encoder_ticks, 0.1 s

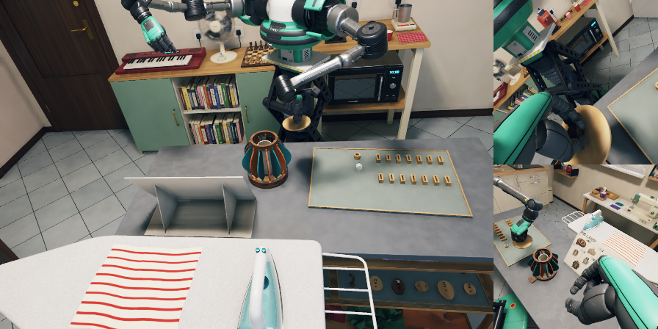R joints 98 20 -65 40 111 -102 -24, 543 -114 1317, -43 10 -90, 45 88 -12, 0, tips 16 35 124, 16 58 125, 6 43 74, -10 40 66, -21 39 59. L joints 85 71 -99 101 -62 96 60, 321 308 1038, -2 1 -100, 86 51 -1, 10, tips 15 -33 124, 24 -55 125, 6 -61 125, -10 -42 57, -22 -42 51. Torso joints 405. Base. Camera 1170 1057 1764, -47 -62 -63, -72 68 -13
3161,2281,1313,2504,3306,892,1779,0,16,35,124,16,58,125,6,43,74,-10,40,66,-21,39,59,3013,2853,920,3203,1338,3137,2732,10,15,-33,124,24,-55,125,6,-61,125,-10,-42,57,-22,-42,51,405,0,0,2048

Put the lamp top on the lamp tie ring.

3161,2280,1313,2503,3306,892,1779,0,16,36,124,16,57,125,6,43,74,-10,40,66,-21,39,59,3012,2746,943,3098,1366,3124,2777,0,14,-42,122,23,-52,124,6,-54,123,-11,-43,56,-21,-41,51,405,0,0,2048
